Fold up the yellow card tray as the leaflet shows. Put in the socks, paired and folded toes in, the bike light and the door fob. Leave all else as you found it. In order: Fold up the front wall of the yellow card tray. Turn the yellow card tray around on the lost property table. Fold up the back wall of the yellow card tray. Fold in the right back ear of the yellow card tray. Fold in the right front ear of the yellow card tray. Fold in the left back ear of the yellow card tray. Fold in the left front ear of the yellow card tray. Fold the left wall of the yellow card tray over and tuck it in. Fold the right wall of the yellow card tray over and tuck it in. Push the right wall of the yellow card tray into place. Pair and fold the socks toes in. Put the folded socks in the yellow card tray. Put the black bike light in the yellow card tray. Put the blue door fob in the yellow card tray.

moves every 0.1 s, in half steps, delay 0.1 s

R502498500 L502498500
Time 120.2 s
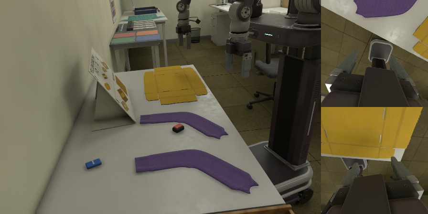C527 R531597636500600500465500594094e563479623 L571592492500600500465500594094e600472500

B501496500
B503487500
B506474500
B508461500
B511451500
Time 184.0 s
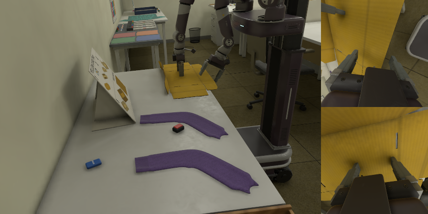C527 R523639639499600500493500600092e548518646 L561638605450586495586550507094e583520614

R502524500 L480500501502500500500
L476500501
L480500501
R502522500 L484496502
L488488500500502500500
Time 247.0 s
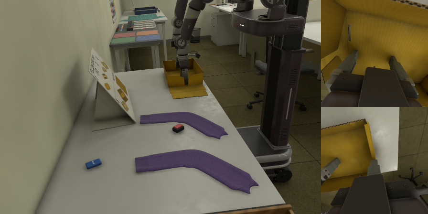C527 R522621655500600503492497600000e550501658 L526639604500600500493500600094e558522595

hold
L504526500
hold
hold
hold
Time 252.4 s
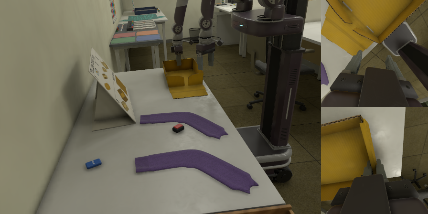C527 R522630656500600500493500600014e548508660 L554613581501600500579499561070e572489579

R502498500500500500496
R502498500500500500504
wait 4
R494498498500496500500
R488498498500490500500
R484498496500486500500
R482496496500484500500
R478496495500482502500
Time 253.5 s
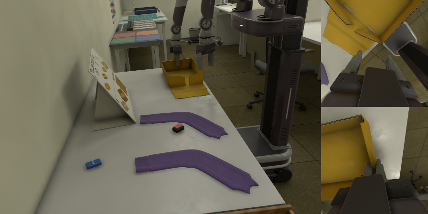C527 R518630655500600500482500598014e547509659 L554613581501600500579499561070e572489579

R478498495500482502500
R478498493500482500500
R476498491500480500500
R476498489500478502500
R476498489500478502500
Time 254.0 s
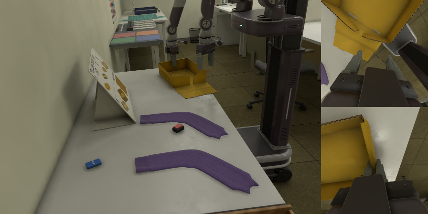C527 R511630653500600500464500593014e547512659 L554613581501600500579499561070e572489579

R476498489500480502500
R476496489500480500500
R478496489500480500500
R480498489500480500500
R482498488500482502500
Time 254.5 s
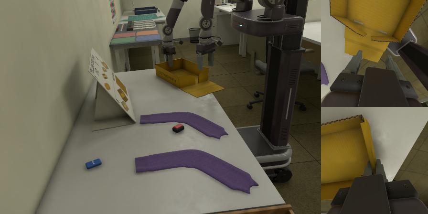C527 R505630651501600500449500586014e546516657 L554613581501600500579499561070e572489579

R484498488500484502500
R486498490500486502500
R490498492500488500500
R494498494
hold
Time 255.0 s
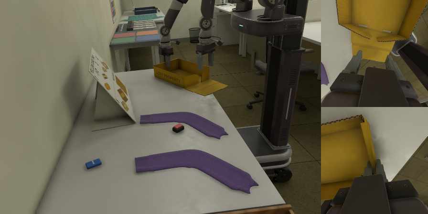C527 R502630648501600500439500580014e545519656 L554613581501600500579499561070e572489579

R502498500500500502500
hold
hold
R502498500500500500517 L502506500
R502494500 L502514500
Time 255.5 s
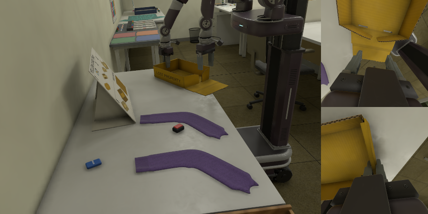C527 R502630648500600500440500580015e545519656 L554614581501600500579499561070e572489579

R502478500 L502520500
R502462500 L502524500
R502452500 L502526500
R504450498500502500505 L500526500498500500503
R512456486 L500528500
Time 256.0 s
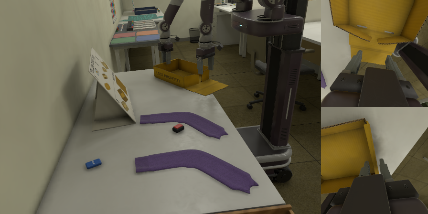C527 R502621648499600500440500580036e547511656 L554620581501600500579499561070e569495580

R525468473500500498513 L500530500500500502500
R537484457 L502532498
R545502447500500500515 L500532496500502502495
R543518447500500500500 L500532496
R537528455500500500508 L500530498
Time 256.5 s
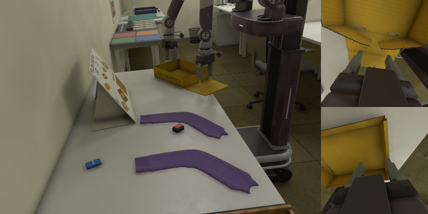C527 R510619637500600500440500580064e551505648 L553629580500600500580500560068e565503580

R525538473 L498528500
R512544488500500500505 L498524500
R506550496 L502520500
R504552496498500500503 L504516500
R504550498 L504510500
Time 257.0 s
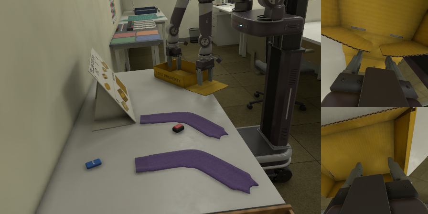C527 R514631633500600500440500580080e549515645 L553636580500600500580500560068e564509579

R502544500 L502502500
R502524500
R502506500
hold
R502498502
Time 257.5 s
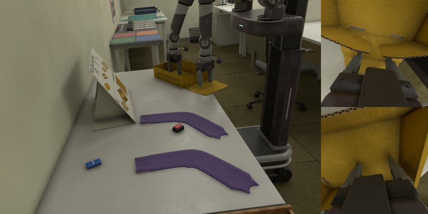C527 R514637633500600500440500580080e549520644 L553636580500600500580500560068e564510579

hold
hold
hold
L502498502
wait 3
R502504500
R502514500
R502520500
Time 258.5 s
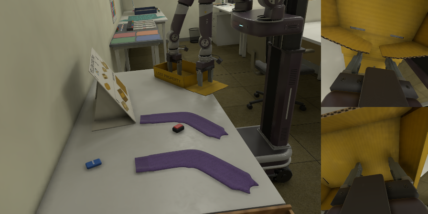C527 R514638633500600500440500580080e548522644 L553636580500600500580500560068e564510580

R500518500
R502518500 L500500500
R502520500
R502522500 L498500500
R502524500
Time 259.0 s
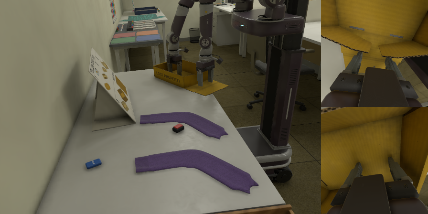C527 R514639633500600500440500580079e548523645 L554636580500600500580500560068e564510580

hold
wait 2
L492498508
L486498518
L479498525
L475498531
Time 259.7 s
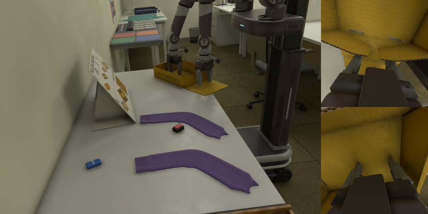C527 R514639633500600500440500580079e548523644 L551636583500600499580500560068e564510582

L473498533
L471498533502500500507
L471500533
L469500535500500500507
L469500539
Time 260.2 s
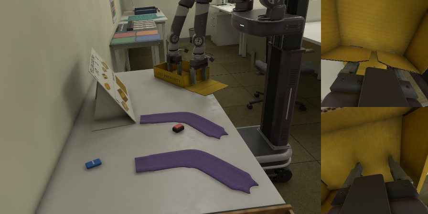C527 R514639633500600500440500580079e548523644 L545636592500600500580500560082e562512589

L469500539500500500509
L471500539
R502526500 L471500535
R502524500 L471500521
L474500503
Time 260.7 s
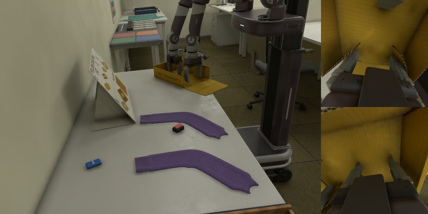C527 R514639633500600500440500580079e548523644 L538636601500600499580500560091e562514595

L472500489
L474500485500500500503
L482500490
L494500496
L504502504
